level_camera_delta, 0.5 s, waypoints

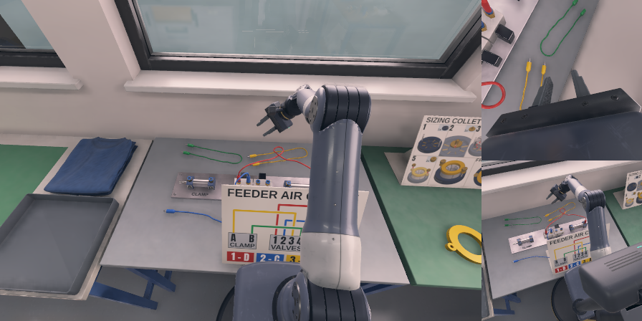R 95 606 665, -58 80 17, -54 -53 66, 40. Base. Camera 781, 0 78 63, 100 0 0

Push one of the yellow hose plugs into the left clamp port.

R482592505450534510500 B500500500
